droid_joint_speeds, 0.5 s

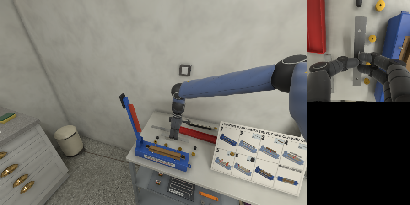R joints 101 17 -119 92 -64 10 -5, 798 -31 82, -1 0 -100, -98 19 1, 0, tips 0 -11 159, 15 8 160, -15 8 160. Torso joints 730. Camera 146 10 767, 83 14 -54, 16 -99 0

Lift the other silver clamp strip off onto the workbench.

[-0.13, -0.04, -0.07, -0.11, 0.10, -0.08, -0.05, 1.00, 0.000, 0.000, 0.000, 0.000, 0.000, 0.000, 0.000, 0.000, 0.000, -0.001]
